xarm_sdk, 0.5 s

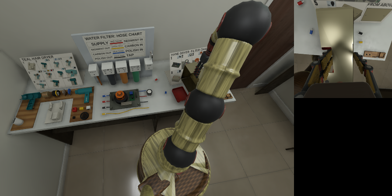R 364 -521 289, -1 -3 -100, -24 -97 4, 65. Head -32 59. Camera 34 148 991, 44 -27 -86, -52 -85 0
arm.set_servo_cartesian([364.4, -521.5, 288.9, 178.0, 0.3, -14.0])
arm.set_gripper_position(420)
head.move(-31.6, 58.9)

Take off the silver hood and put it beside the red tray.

arm.set_servo_cartesian([337.5, -572.0, 227.4, 180.0, -0.2, -18.0])
arm.set_gripper_position(360)
